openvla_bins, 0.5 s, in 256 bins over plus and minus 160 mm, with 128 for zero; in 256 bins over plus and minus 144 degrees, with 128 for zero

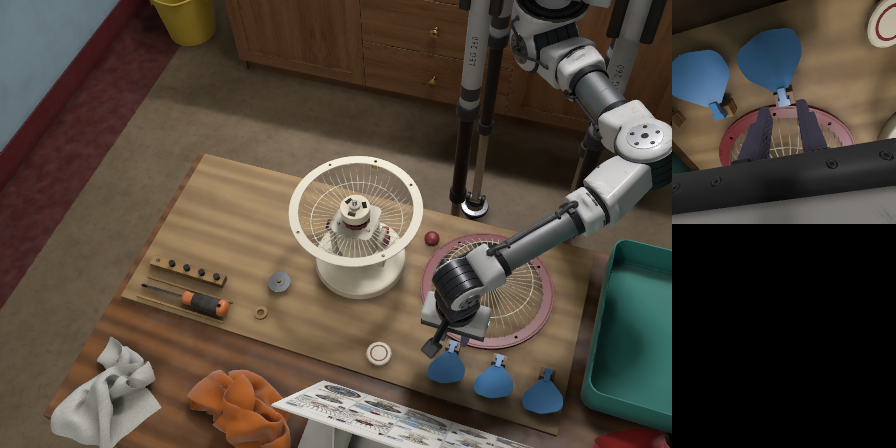R 216 206 1315, 11 50 86, -93 -25 26, 28. Base. Camera 1297, -8 -56 -83

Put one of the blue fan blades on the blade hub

130 138 145 128 128 129 65 128 128 128
